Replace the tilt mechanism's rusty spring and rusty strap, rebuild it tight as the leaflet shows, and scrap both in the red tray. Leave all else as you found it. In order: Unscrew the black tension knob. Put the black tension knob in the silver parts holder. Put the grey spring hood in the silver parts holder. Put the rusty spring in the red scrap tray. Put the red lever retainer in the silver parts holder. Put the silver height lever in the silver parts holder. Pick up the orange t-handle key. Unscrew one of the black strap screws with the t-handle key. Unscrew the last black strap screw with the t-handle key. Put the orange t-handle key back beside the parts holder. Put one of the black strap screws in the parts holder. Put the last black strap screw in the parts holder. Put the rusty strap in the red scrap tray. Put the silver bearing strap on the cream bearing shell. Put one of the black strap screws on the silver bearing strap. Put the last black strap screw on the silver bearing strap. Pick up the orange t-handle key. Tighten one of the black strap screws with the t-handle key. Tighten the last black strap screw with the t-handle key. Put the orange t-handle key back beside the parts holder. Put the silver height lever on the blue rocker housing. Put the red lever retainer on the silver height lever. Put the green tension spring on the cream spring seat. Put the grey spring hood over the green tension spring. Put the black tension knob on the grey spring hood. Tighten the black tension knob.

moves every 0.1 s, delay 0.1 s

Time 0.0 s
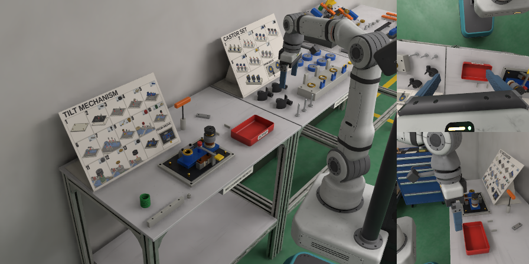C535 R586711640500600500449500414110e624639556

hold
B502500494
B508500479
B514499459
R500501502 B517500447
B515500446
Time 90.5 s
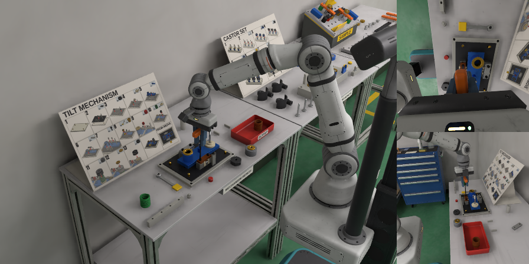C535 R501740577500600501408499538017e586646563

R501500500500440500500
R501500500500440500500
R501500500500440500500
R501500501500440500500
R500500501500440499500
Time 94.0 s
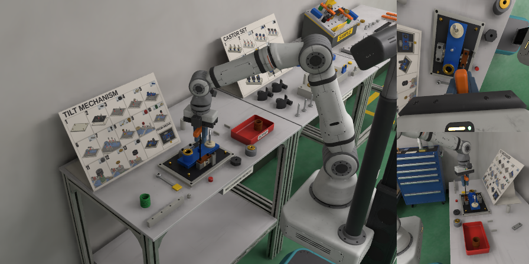C535 R502738578500600500580500440017e587645563

R501500499500560500500
R501499499499560500500
R501499499499561501500
R500500499500561500500
R500500499500560500500
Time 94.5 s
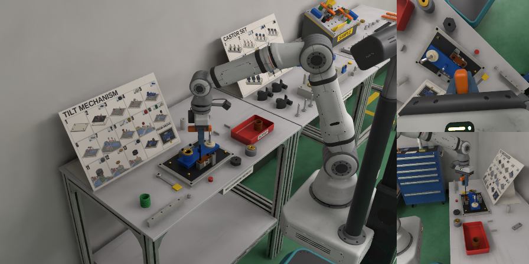C535 R502738577500600500481500402017e587645563

R499500499500560500500
R500499499500560500500
R499500499500560500500
R499500499500560501500
R499499499500561501500
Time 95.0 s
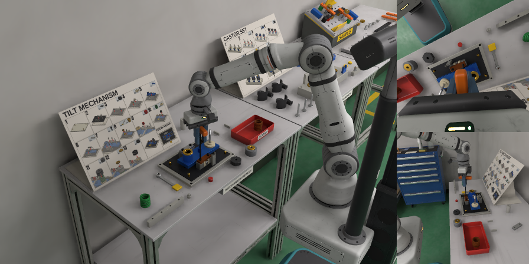C535 R501738577500600500404500473017e587645563

R499499500499561501500
R499500501499560500500
R499500501500558500500
R499500500500550500500
R500500500500539500500
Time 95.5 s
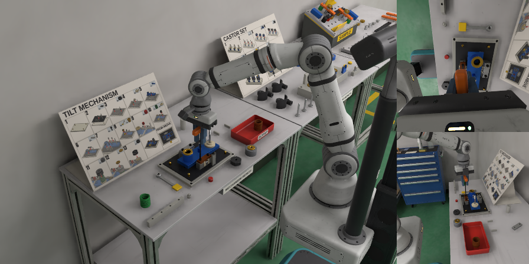C535 R501738577500600500429500571017e586645563

R500503500500523500500
R500505500
R500504500
hold
hold
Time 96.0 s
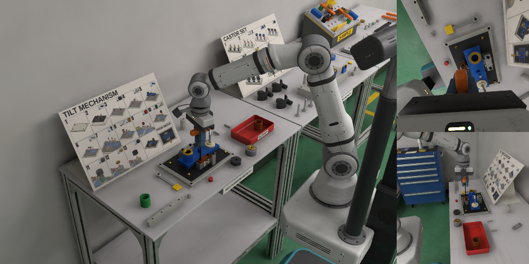C535 R501740577500600500445500584017e586646563

R501501499500476500500
R501501499500451500500
R501501499500440500500
R501501500500440499500
R501500500500440500500
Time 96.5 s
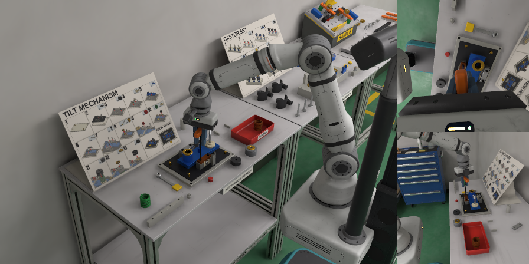C535 R501740577500600500402500519017e586646563

R501500500500440500500
R501500500500440500500
R501500500500440500500
R501500501500440500500
R500500501500439500500
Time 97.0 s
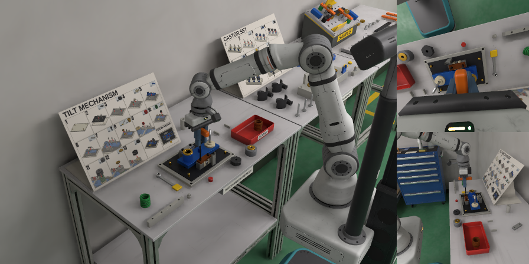C535 R502740577499600500439500421017e587645563

R500500501501439500500
R500500501501440500500
R500500501500440500500
R499500501500440500500
R499500501500440500500
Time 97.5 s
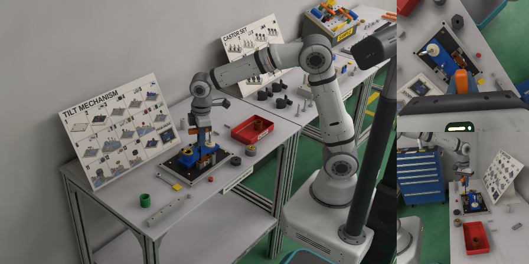C535 R502740578500600500545500411017e587645563

R499500500501440500500
R499500500500440500500
R499500500500439500500
R499500500500439500500
R499500499500440500500
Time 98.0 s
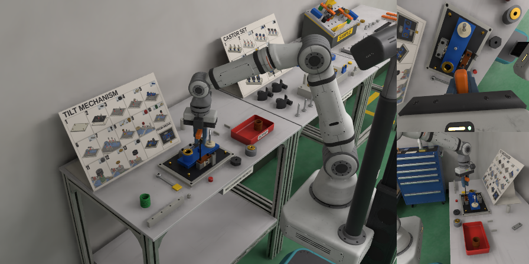C535 R501740578500600500600500502017e586646563

R499500499500440500500
R499501499500440500500
R499501499499440500500
R499501499499444500500
R500501499500464500500
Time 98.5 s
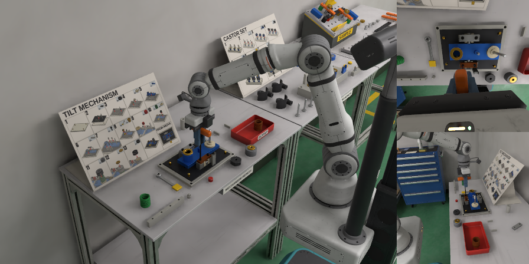C535 R501740578500600500545500589017e586646563

hold
hold
R500501500499500500500
hold
hold
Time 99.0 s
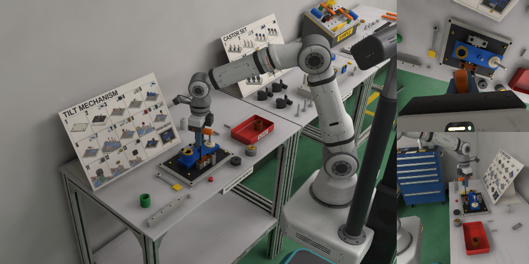C535 R501740578500600500533500594017e586646563

R500497500500510500500
R500494500500522500500
R501494500499539500500
R501498501499553500500
R500500501500559500500
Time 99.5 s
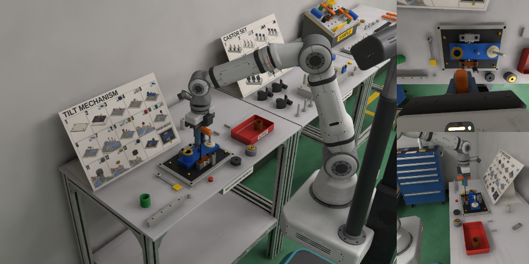C535 R501738578500600500577500564017e586645563

R501500501500560500500
R501499500500560500500
R501499500500560500500
R501500500500560500500
R502500499500560500500
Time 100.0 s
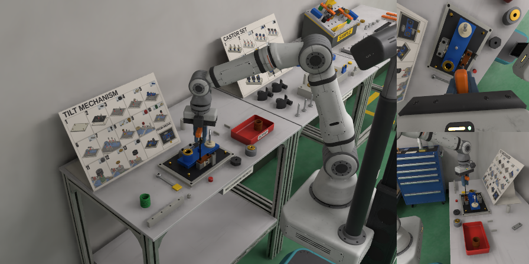C535 R501738578500600500591500460017e587645563

R501499499500560500500
R501499499500560500500
R501500499500560500500
R501500499499561500500
R500500499499561500500
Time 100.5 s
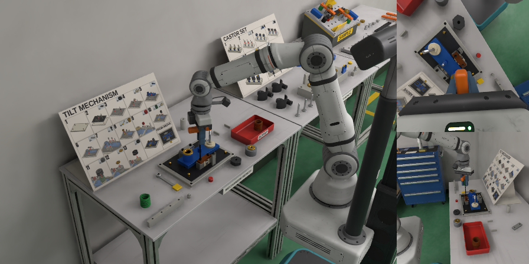C535 R502738577500600500504500400017e587645563

R500500499500560500500
R499500499500560500500
R499499499500560500500
R499499499500560500500
R499500499500560501500
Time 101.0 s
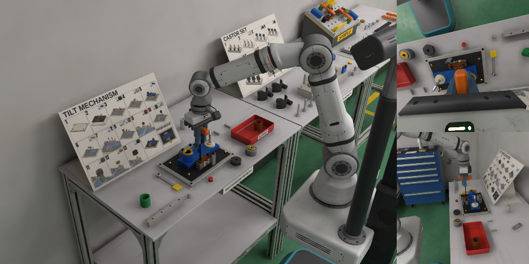C535 R502738577500600500412500453017e587645563

R499500500500561501500
R499499500500561500500
R499499500499560500500
R499500500500558501500
R500500501500550500500
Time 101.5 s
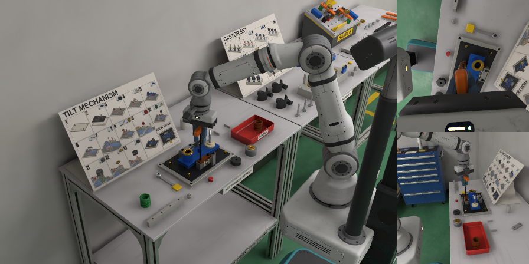C535 R501738577500600500418500558017e587645563

R500500500500539500500
R500503500500523500500
R500506500
hold
hold
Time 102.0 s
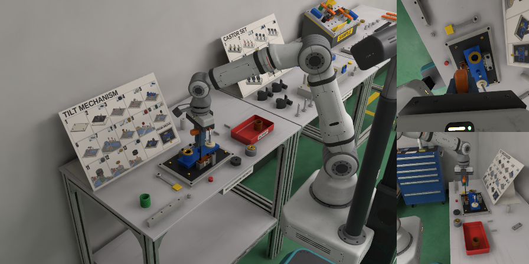C535 R501740577500600500445500584017e586646563

hold
R501501500500475500500
R501500499500451500500
R501500499500441500500
R501501500500440499500
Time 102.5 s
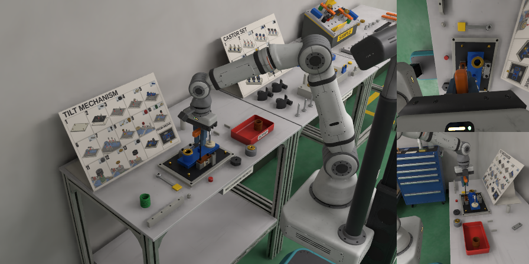C535 R501740577499600500409499540017e586645563

R501501500500440500500
R501501500500440500500
R501501500500440500500
R501500501500440499500
R501500501500439500500
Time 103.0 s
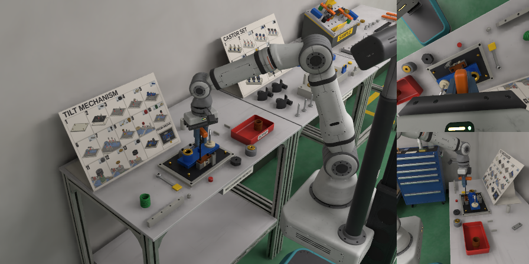C535 R502740577500600500423500436017e587645563

R501500501500439500500
R500501501501440500500
R500501501501440500500
R500501501500440500500
R499500501500440500500
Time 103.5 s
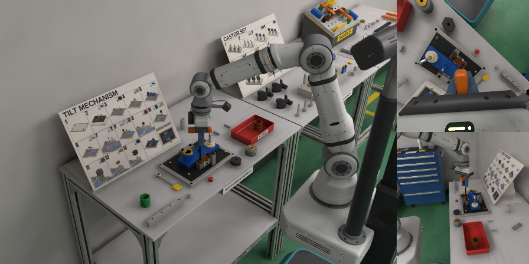C535 R502739578499600500524500403017e587645563

R499500501501440500500
R499500500501440500500
R499501500500440500500
R499501500500439500500
R499501500500439500500
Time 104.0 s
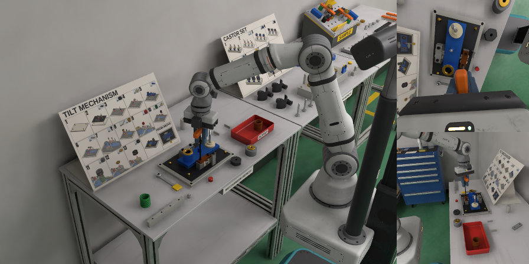C535 R501739578500600500598500479017e586645563

R499501500500440500500
R499501499500440500500
R499501499500440500500
R499501499500440500500
R499501499500444500500
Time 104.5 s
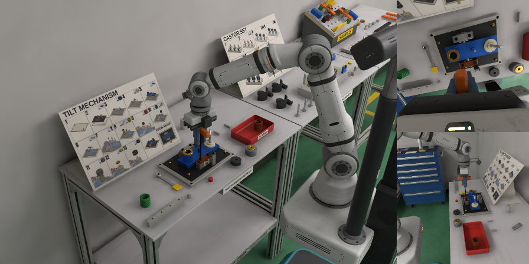C535 R501739578500600500562500579017e586646563

R500501499500464500500
hold
hold
hold
R500497500500510500500
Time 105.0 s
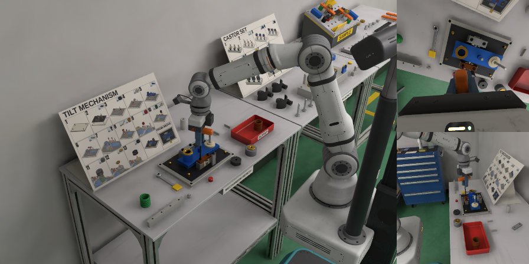C535 R501739578499600500534500594017e586646563

R500494500500522500500
R500494500499538500500
R501498501499552500500
R501500501500559500500
R501500500500560500500
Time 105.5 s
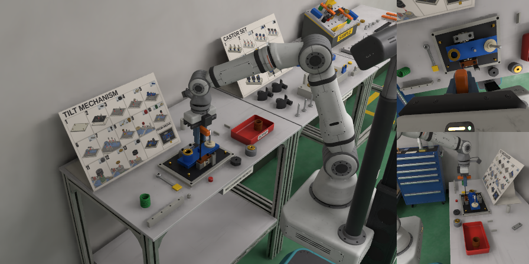C535 R501738578500600500589500546017e587645563

R501499500500560500500
R501499501500560500500
R501499500500560500500
R501500499500560500500
R501500499499560500500
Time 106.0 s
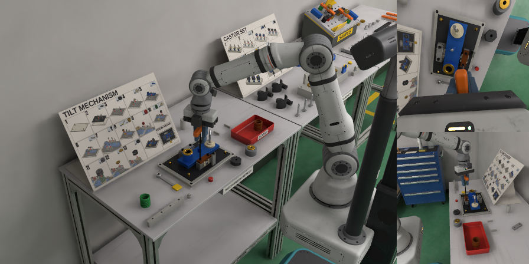C535 R502738578500600501580500441017e587645563

R501500499499561500500
R501500499500561500500
R501500499500560500500
R500499499500560500500
R500499499500560500500
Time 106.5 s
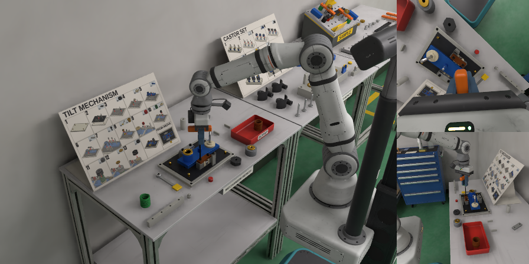C535 R502738577500600500481500402017e587645563

R500500499500560500500
R499500499500560501500
R499500499499560501500
R499499499499561500500
R499499500500561500500
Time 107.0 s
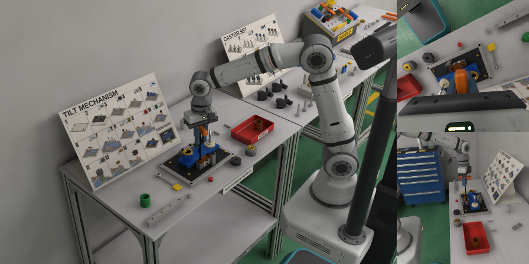C535 R502738577500600500404500474017e587645563

R499500500500560500500
R499500500500560500500
R499500501500559500500
R499500500500550501500
R500500500500539501500
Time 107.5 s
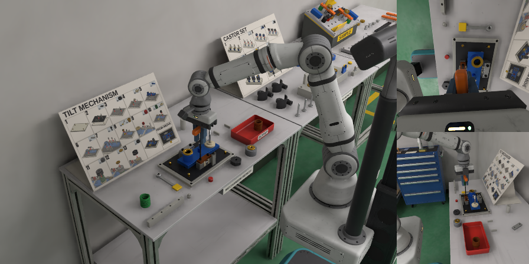C535 R501738577500600500430500571017e587645563

R500502500500522500500
R500505500500508500500
R500505500
R500502500500500500500
hold
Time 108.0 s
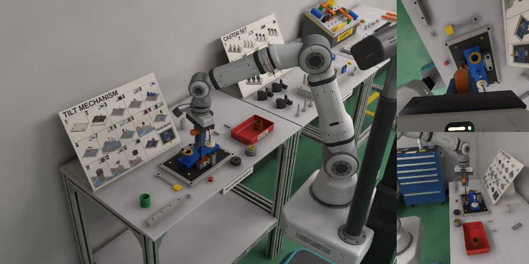C535 R501739577499600500445499584017e586646563

hold
R501500500500475500500
R501500499500451500500
R501501499500441500500
R501501500500440500500
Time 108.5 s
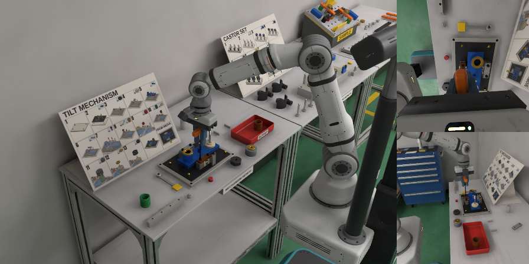C535 R501739577499600500409499541017e586645563

R501500500500440500500
R501500500500440500500
R501500500501440500500
R501500500501439500500
R500500501500439500500
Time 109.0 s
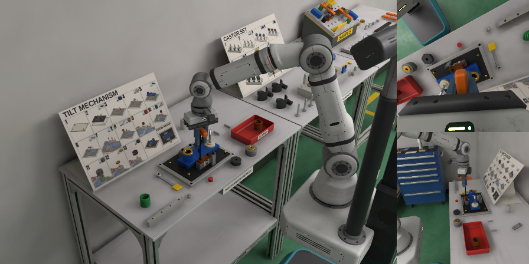C535 R502739577499600500424500436017e587645563

R500500501500440499500
R500500501500440500500
R500500501501440500500
R500500501500440500500
R499500501500440500500
